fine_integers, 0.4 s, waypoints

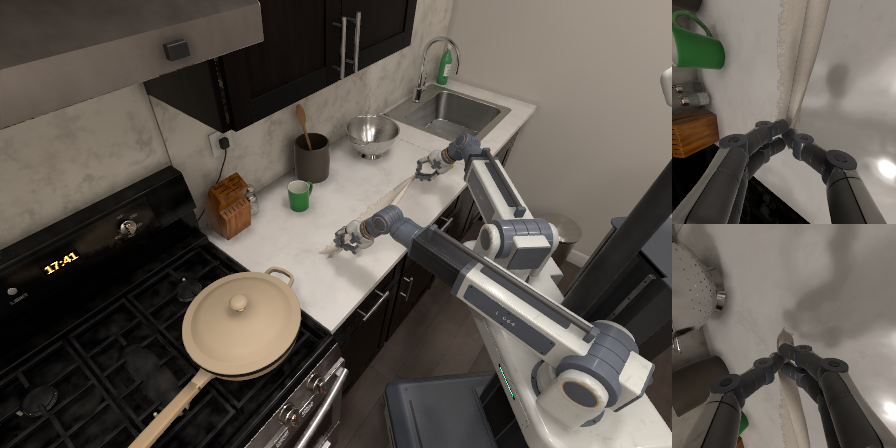R 134 -706 80, 42 -42 -80, -56 57 -60, 0, tips 0 -8 146, 12 3 147, -12 3 147. L 485 -358 80, 43 -42 -80, -57 56 -60, 0, tips 0 7 146, 12 -3 147, -12 -5 147. Camera 610 447 952, -9 -71 -69, -99 11 2
13415,-70592,8022,-10526,25656,-8494,0,0,-805,14578,1152,262,14695,-1151,310,14710,48525,-35832,8037,-10643,25577,-8525,0,0,734,14597,1152,-289,14696,-1151,-502,14713

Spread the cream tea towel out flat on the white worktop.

11411,-68546,9470,-10966,26749,-6377,0,0,10,14237,1151,-404,14387,-1151,-403,14390,46454,-33823,9475,-11046,26477,-6952,0,0,-114,14243,1151,345,14396,-1151,184,14399
